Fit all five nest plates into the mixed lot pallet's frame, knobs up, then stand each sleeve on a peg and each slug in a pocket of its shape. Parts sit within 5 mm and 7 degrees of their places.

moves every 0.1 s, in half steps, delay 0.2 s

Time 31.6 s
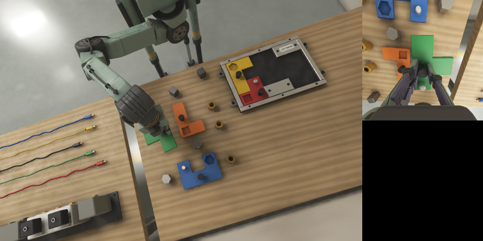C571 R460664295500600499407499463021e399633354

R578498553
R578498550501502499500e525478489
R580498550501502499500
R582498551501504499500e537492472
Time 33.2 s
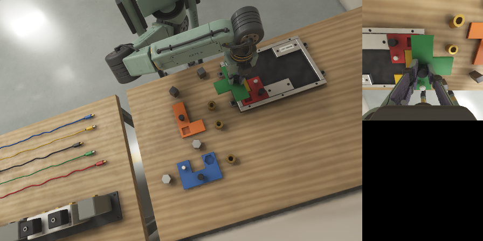C571 R526663339499600500405499469021e440627331

R576498548500502500500
R578504550500502500500
R566518547e578518490
R549536538
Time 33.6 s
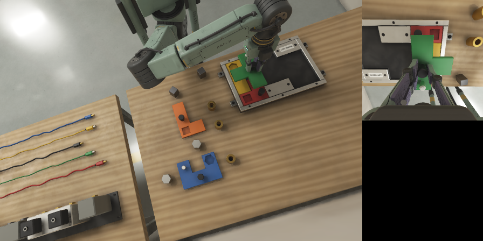C571 R543663350499600500404499471021e459626329

R525550520501500499500
R507552507
R499542501
R500524500
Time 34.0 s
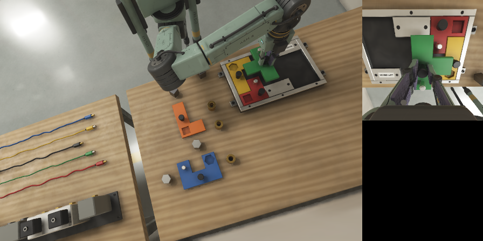C571 R549673355499600500404499471021e466632327

R501510501
hold
hold
hold
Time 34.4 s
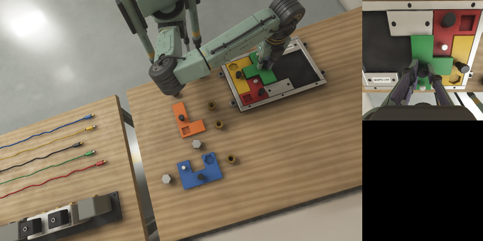C571 R550677355500600500404500471021e466634326

hold
hold
hold
R500504500
R501508501
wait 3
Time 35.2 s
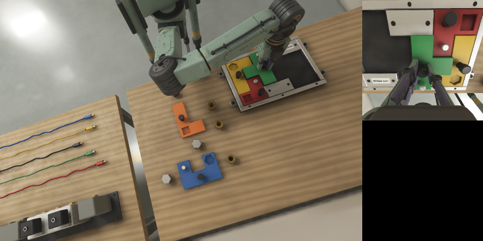C571 R550678355500600500404500471021e467634326

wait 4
R499500501
R497500503
R499502501
R500504500
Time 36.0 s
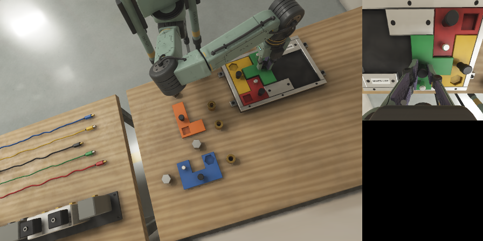C571 R549678356500600500404500471021e466634325

R500508500
R500510500
R500510500
R501508501
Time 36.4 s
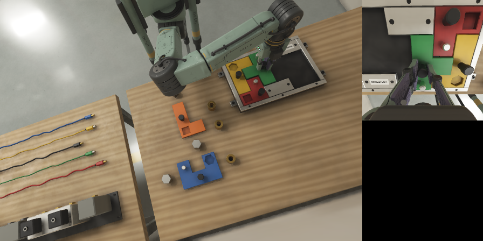C571 R549680356500600500404499471021e466635325

R501506501
hold
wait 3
R500502500500500500525
hold
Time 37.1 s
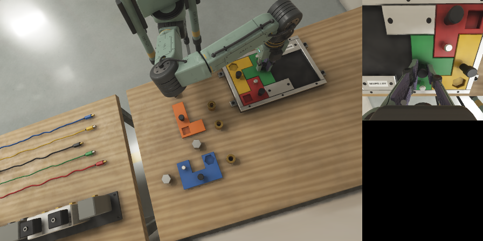C571 R550681356500600500404500471021e467636325

hold
hold
hold
hold
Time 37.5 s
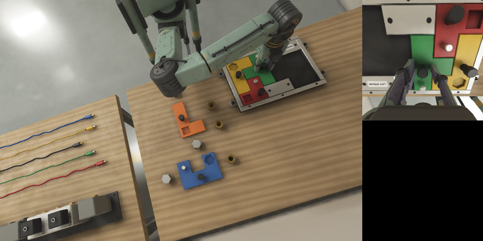C571 R550681356500600500404500471047e466636325

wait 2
R497486500
R496468499
R490444496500502500500
R482432490500506500500
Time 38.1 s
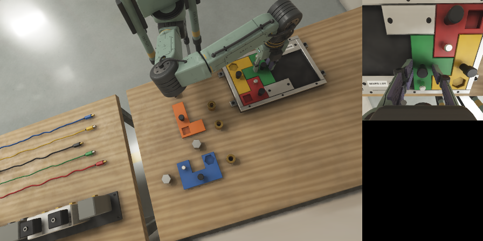C571 R549678356500600500404500471046e466635325

R458446477500510500500
R435470463500516500500
R421490457500520500500e414502501
R419500459501520501500
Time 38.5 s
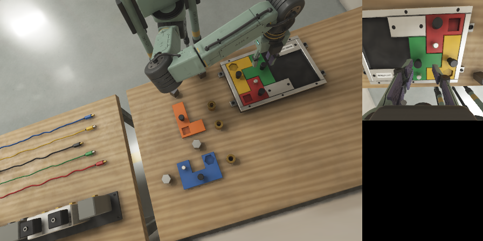C571 R541667351500600500402500479046e457632326

R421504455500522503500
R427506452500524503500
R425502450500526500500
R421498449500526500500e418512522
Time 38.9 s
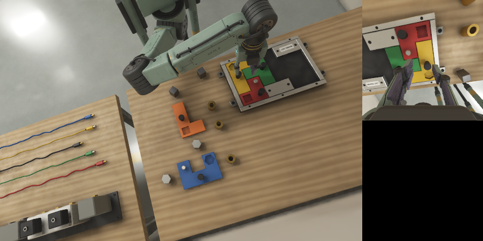C571 R526667343500600500400500492046e439635328

R421500452499526501500
R425502453500528503500
R422502450501528501500e426496539
R421502449500526500500e425484552
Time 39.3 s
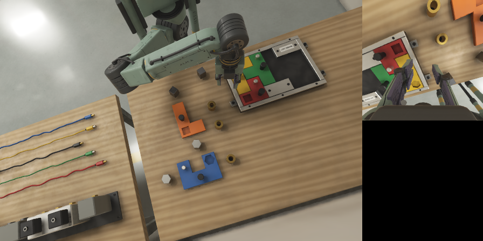C571 R509667332500600500401500512046e423638333

R420502450499524501500
R420502450499524501500
R420500450500522500500e448512535
R419496456500520500500e452492548
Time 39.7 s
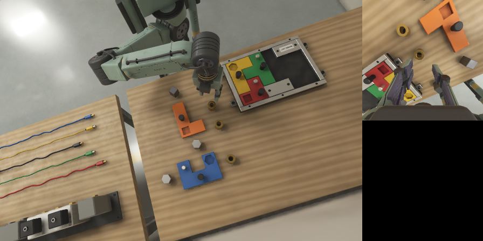C571 R492668322500600500405500531046e408638342

R419500456500518503500e455482554
R422510456499514501500
R441536463499508501500e466522523
R462560476
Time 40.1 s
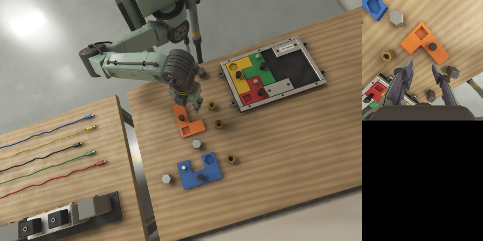C571 R475668312500600500410500544046e398637351

R483566489e483530506
R496558496e487510510
R500542500500500500500e493494513
R501524501e496488510
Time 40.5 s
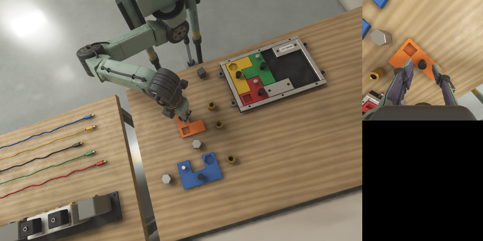C571 R468681307499600500411499546046e394643353

R501512501
R500504500
hold
hold
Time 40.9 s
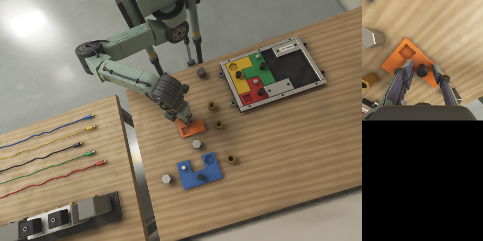C571 R468685307499600500411499546046e393642355

hold
R500500500500500500460
R500500500500500500460
R500500500500500500460
R500500500500500500465
